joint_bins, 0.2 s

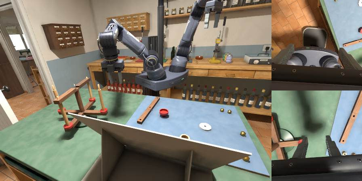R joints -47 -31 -84 92 -46 87 9, 166 -581 222, -10 10 -99, 71 70 0, 43. L joints -46 27 2 60 -15 108 45, 378 -9 469, 0 0 -100, 0 -100 0, 110. Torso joints 593. Base. Camera 766 -880 459, -74 53 -42, 61 79 -7

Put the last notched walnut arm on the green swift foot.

129 124 138 142 117 120 100 101 128 128 128 128 128 128 128 255 128 128 128 128
